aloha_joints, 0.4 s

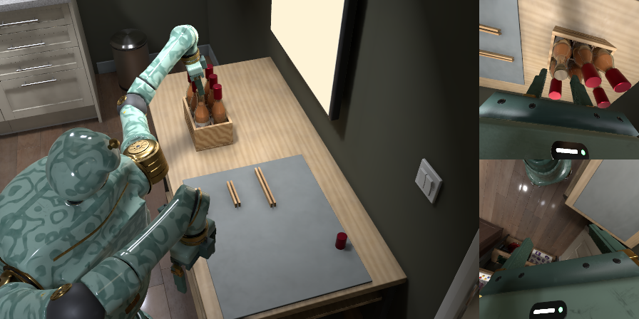R joints 135 5 -96 98 158 -101 119, 346 45 1180, 0 0 -100, 0 100 0, 110. L joints 113 141 -65 76 129 -144 30, -86 738 1089, 13 12 -98, -71 70 -1, 46. Torso joints 334. Base. Camera 763 -486 2161, -35 63 -69, 88 48 -1
[1.975, 2.462, -1.136, 1.324, 2.250, -2.510, 0.527, 0.42, 2.354, 0.096, -1.679, 1.710, 2.762, -1.757, 2.083, 1.00, 0.334, 0.000, 0.000, 0.000]

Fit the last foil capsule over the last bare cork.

[1.900, 2.418, -1.181, 1.474, 2.333, -2.445, 0.720, 0.42, 2.352, 0.095, -1.680, 1.711, 2.759, -1.755, 2.082, 1.00, 0.335, 0.000, 0.000, -0.001]
